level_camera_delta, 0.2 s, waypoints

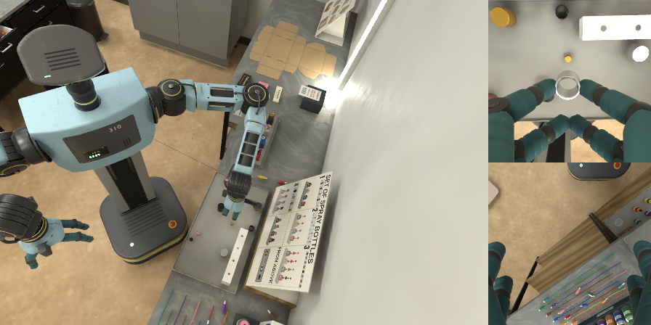R -369 800 189, 0 100 0, 85 0 52, 112, tips 19 -66 131, 19 66 131, -19 66 131, -19 -66 131. L 90 1028 393, 1 100 -1, -35 -1 -94, 17, tips 18 15 131, 19 -18 131, -19 -7 127, -19 7 127. Base. Camera 1198, 11 86 50, 99 -13 0

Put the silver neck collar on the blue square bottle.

R500500500500500500500 L516442554501500501485t500492497i500513495m500502499r500498499 B500500500
